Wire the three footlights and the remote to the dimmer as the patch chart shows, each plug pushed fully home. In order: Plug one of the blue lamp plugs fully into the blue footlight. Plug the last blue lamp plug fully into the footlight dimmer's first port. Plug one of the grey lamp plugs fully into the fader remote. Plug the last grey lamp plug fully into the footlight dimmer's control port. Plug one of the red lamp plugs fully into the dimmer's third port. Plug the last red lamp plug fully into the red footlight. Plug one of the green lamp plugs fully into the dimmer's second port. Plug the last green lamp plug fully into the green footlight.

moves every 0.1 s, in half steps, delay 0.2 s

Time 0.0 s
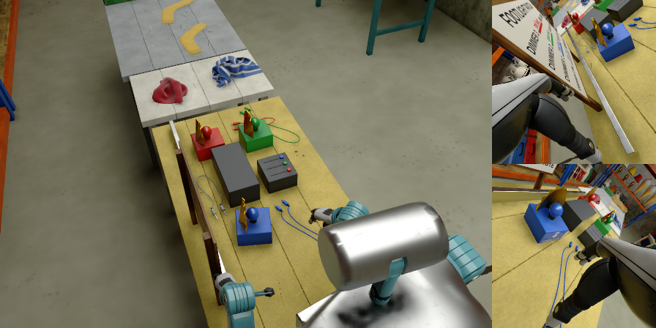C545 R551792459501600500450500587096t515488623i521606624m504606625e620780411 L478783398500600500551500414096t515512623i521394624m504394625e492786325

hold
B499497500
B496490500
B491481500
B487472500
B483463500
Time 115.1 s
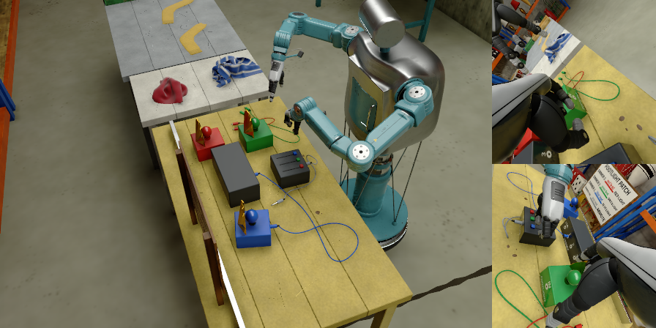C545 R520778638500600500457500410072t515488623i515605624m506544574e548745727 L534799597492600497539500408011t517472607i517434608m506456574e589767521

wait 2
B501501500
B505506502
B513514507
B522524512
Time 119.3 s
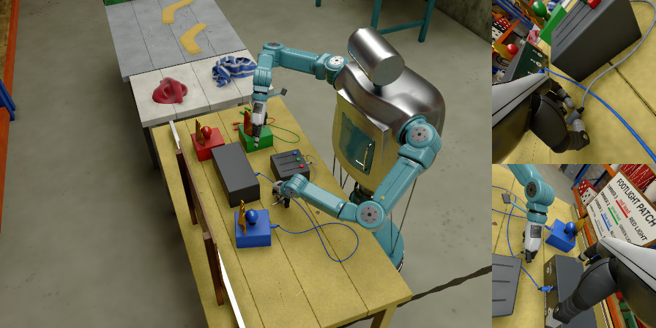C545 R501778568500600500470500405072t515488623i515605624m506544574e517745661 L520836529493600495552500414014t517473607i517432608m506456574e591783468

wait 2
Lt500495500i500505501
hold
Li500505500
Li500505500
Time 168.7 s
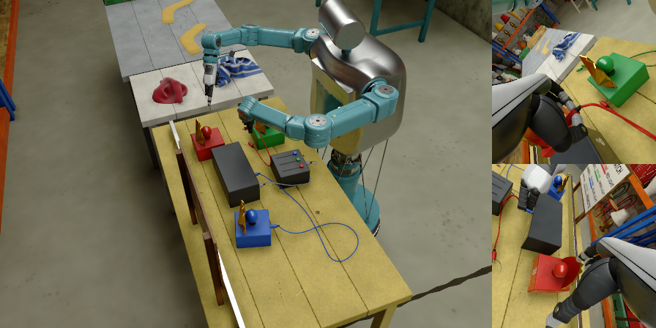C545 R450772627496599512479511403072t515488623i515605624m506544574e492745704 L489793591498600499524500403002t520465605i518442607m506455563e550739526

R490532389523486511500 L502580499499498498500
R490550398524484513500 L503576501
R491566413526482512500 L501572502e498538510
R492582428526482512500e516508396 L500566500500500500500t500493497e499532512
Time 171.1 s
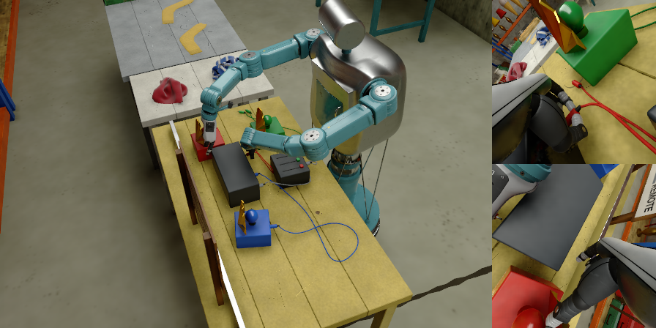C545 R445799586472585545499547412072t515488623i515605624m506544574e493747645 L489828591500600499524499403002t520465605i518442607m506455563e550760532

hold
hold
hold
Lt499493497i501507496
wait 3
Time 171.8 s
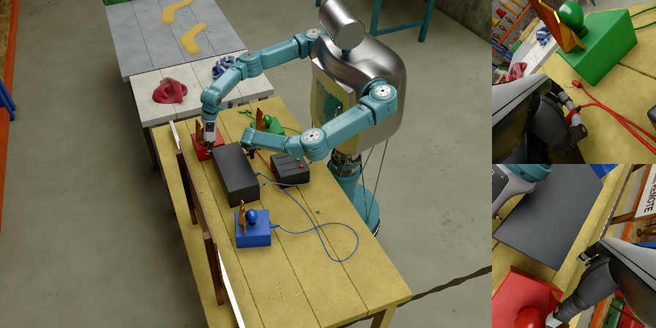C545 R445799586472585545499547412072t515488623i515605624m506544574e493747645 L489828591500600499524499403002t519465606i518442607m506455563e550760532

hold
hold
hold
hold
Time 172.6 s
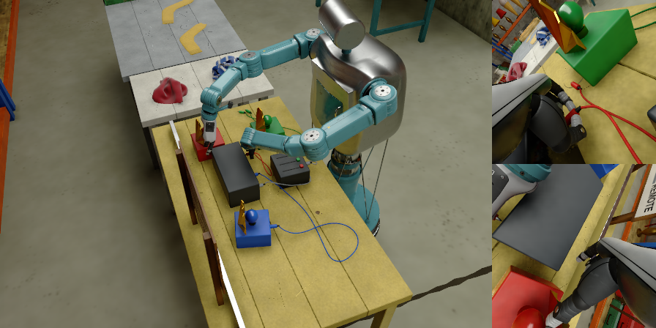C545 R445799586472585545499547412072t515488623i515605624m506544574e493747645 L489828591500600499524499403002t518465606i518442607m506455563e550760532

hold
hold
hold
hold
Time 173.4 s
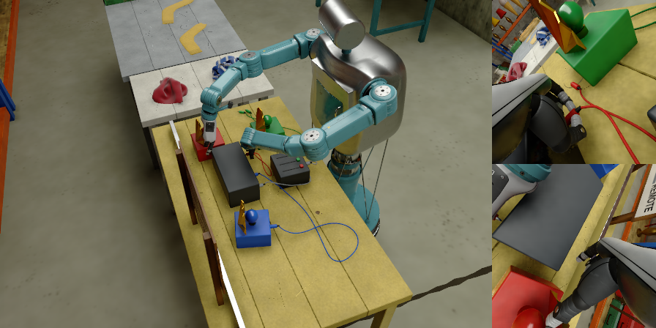C545 R445799586472585545499547412072t515488623i515605624m506544574e493747645 L489828591500600499524499403002t518465606i518442607m506455563e550760532

R502530504 L502502499499494507500
R501538506 L496502495
R501534506502502499500 L487500495
R501522502 L484500494
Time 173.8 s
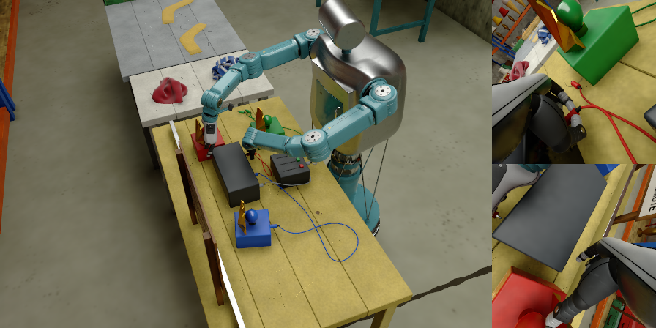C545 R445803586472585545499547412072t515488623i515605624m506544574e493748646 L489828591497600499527500404002t518465606i518442607m506455563e551760530

R502508499500500500500 L487500495
L487500495
L487500495
L489500496
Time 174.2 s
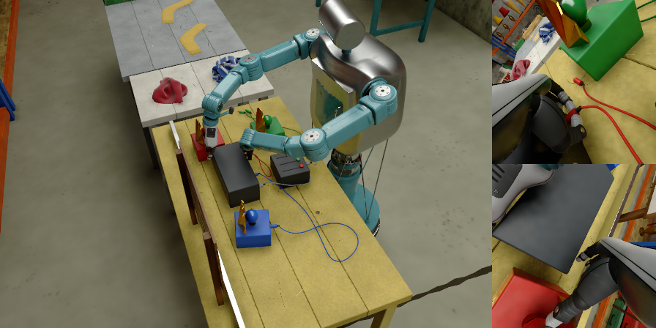C545 R446807587472585546499547412072t515488623i515605624m506544574e493751646 L486828590497600499527500404002t518465606i518442607m506455563e550761532

hold
hold
hold
hold
R498500501
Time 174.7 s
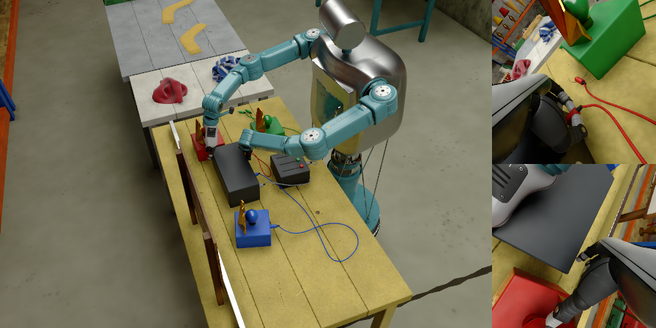C545 R446807587472585546499547412072t515488623i515605624m506544574e493751646 L485828589497600499527500404002t519466606i518442607m506455563e549761533

R496500502
hold
hold
R499502498
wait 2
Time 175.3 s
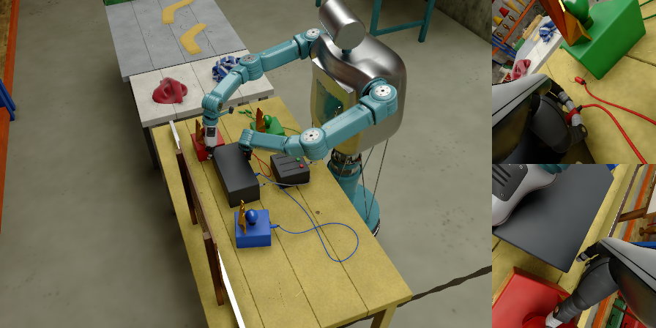C545 R445807587473585546499547412072t515488623i515605624m506544574e493751646 L485828589497600499527500404002t519466606i518442607m506455563e549761533

hold
hold
L496500497499498507500t499494498i501506497
R497504499 L499500498497496512500t500498499i501502499
R499506498 L502500499496496515500t500501500i500499500e506482477
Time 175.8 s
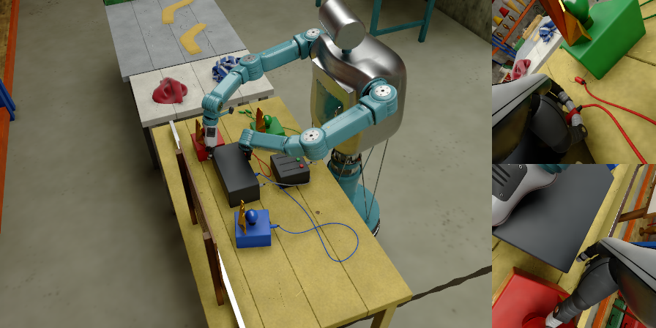C545 R445807587472585546499547412072t515488623i515605624m506544574e493751646 L485828589497600499527500404002t519466606i519442607m506455563e549761533

R502506499 L504500500494496516500t500501500
R501504502 L507500501494496516500t500502500i499498500
L507500501496496515500t500503500
L507500501496496515500t500503500i500498500
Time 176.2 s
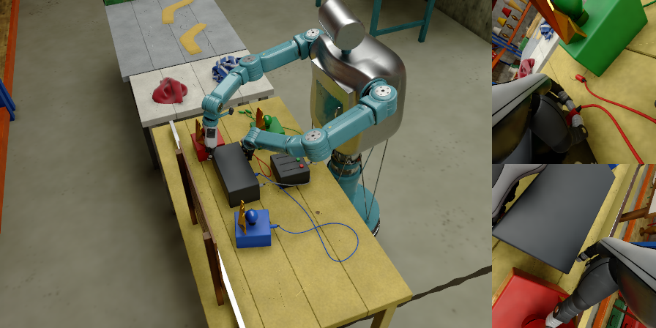C545 R445808587473585546499547412072t515488623i515605624m506544574e493752646 L485829589484599495530500405004t519467606i518441607m506455563e551758529

L507500501494496516500
L507500501494498516500
L508500503494498516500
L506500504495496513500t499500500i499499500m500501505e500484496
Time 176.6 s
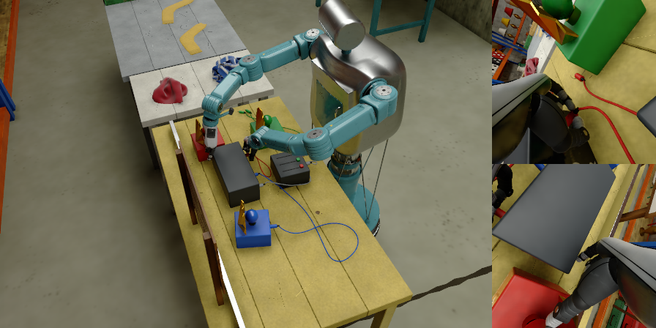C545 R445808587473585546499547412072t515488623i515605624m506544574e493752646 L486829589473596491533500405008t519470606i518439607m506455563e552754525

L506500504497496512500i500498500m500502507e503492496
Lm500502508
L502500499499500503500t499500500i500499500m500500506
Lm500499504
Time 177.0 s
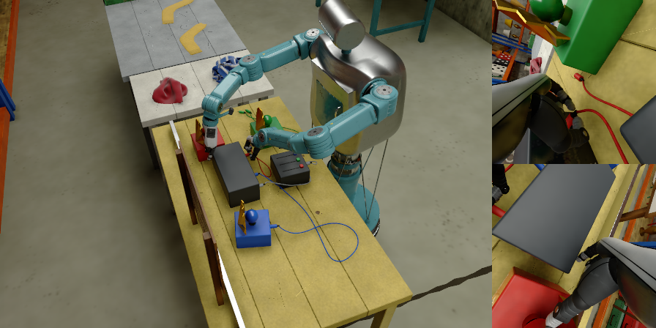C545 R445808587473585546499547412072t515488623i515605624m506544574e493752646 L487829590464593488534501406008t519470606i518438607m506457567e552751524

Lm500499503
hold
hold
R500500500
hold
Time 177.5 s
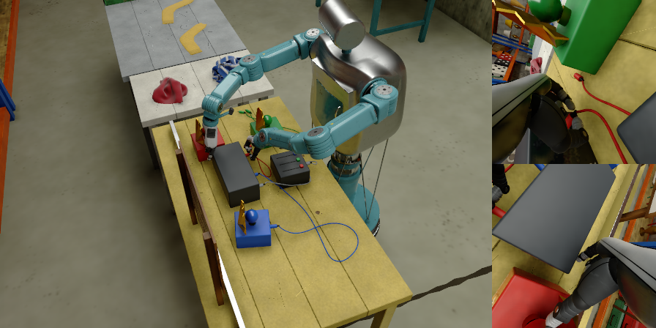C545 R445808587473585546499547412072t515488623i515605624m506544574e493751646 L487829590463592487535501406008t518470606i518437607m506457574e553751524

L501500502t500495500i500504500
L502502504
Li500505500
L501502502i501505500
R501500502 L500500500t500499500i501505500
R507500505 L496500497t500499500i501505500
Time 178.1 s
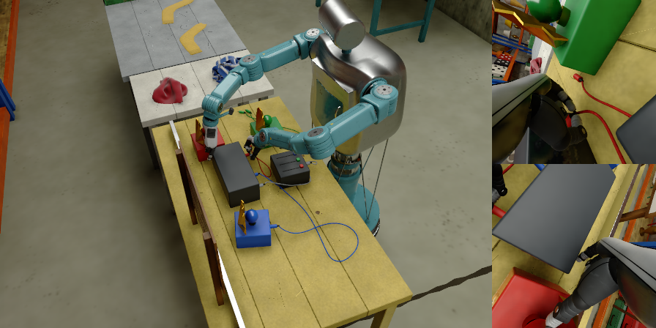C545 R445808587473585546499547412072t515488623i515605624m506544574e493751646 L488829590463592487534501406002t518465606i518441608m506457574e552751524

R512500507 L491500495t500498500i500505500
R513500505 L488498495498500501500t500502500i499500500
R512502503 L487496491t500497498i500504498m500500499
R512502503i503499501 L485494487t501490494i502510494m500500497
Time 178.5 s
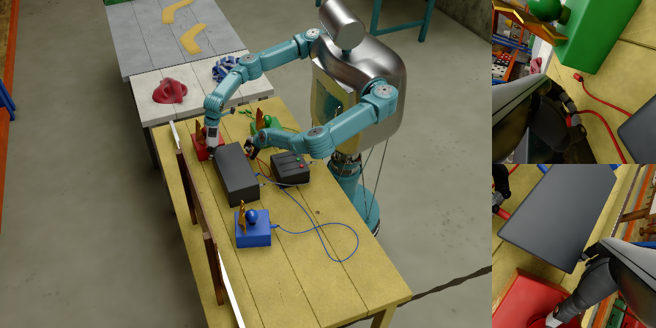C545 R447808588472585546499547412072t515488623i514606623m506544574e492752648 L487829590464592487534501406000t518465606i519445608m506457574e552751524

R515502504 L485496487t501485492i503514492
R517502503i506497502 L482496486t500486493i503513492m500500497
R520504504i507495503 L482494486m500500497
R521504503i508493504 L481492485m500500497
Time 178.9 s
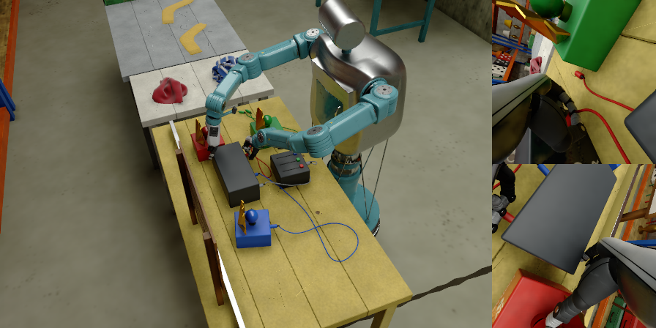C545 R448808589472584546497547412074t515488623i511609621m506544574e491752651 L486829589463592487534500406000t519464605i519446607m506456572e552750525

R521504503i509492504 L479492484m500500497
R521506501i510489505
Ri510489505 L480492481499498503500m500500497
Ri511489505
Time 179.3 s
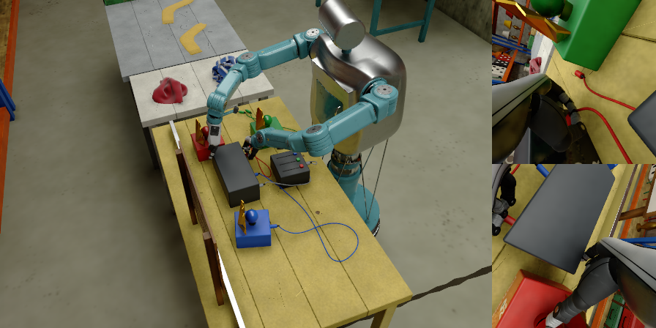C545 R449807589473585546494546411074t515488623i510611621m506544574e491752652 L485829589464592488533500406000t520463604i519446607m506456568e551750526

Ri512489505
Ri512488505 Lm500500497
Ri513487505
Ri514487505
Ri514486505 Lm500499499
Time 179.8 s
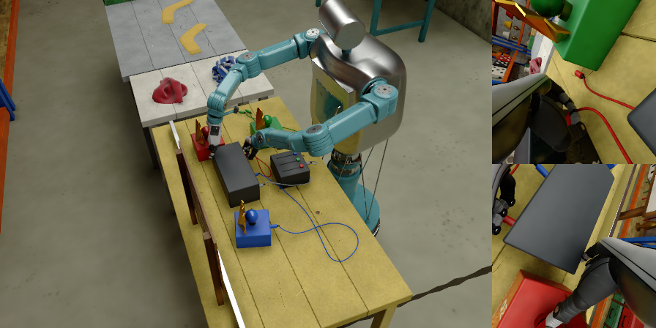C545 R449807589473585546493546411073t515488623i510608622m506544574e491752652 L485829589464592488533500406000t520462604i519446607m506456565e551750526

Ri514485505
R513510500i515484505 L485492483
R506510499i515484505 L489492487
R501510497i515485505 L494494492
R496510497 L500494496
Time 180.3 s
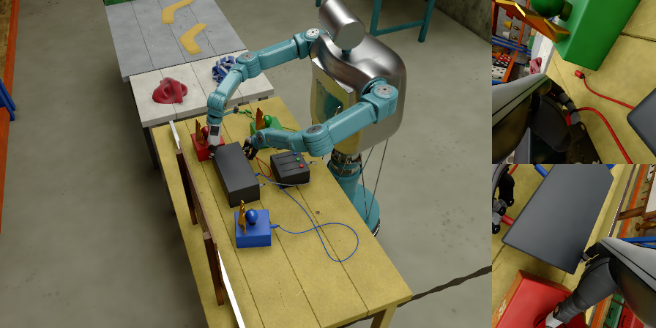C545 R449807589473585545493545411071t515488623i512604623m506544574e491752652 L485829589463592488533500406000t520462604i519446607m506455563e551750525

R492510497 L504496498
R490510498i508490502 L504496503e499494498
R494508501 L504496505t501489495i503512493
R499502498i502500500
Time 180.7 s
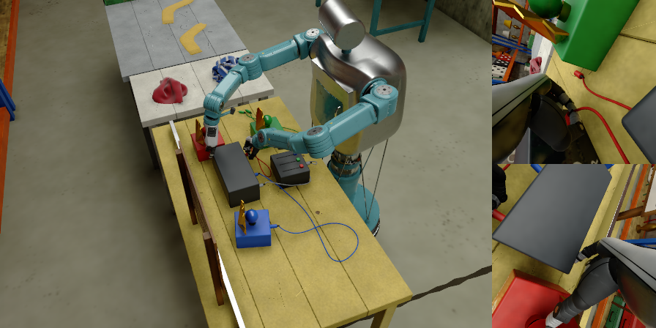C545 R446807587473585545496546411068t515488623i521598626m506544574e492752648 L486829589463592487534500406000t519461604i519447607m506455563e552751525

Ri499503500 Lt501489494
Ri498504499 L504498503t501488494i503513492
Ri497505499
Ri496505499
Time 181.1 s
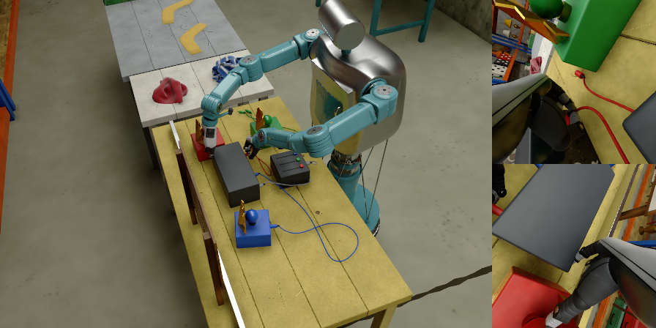C545 R445809587473585546498547412063t515488623i527589628m506544574e493752646 L486829589463592487534500406000t519461605i519447607m506455563e552750525

Ri496507498
Ri496506498
hold
Ri495507498 Lt501489494i503512492m500500501
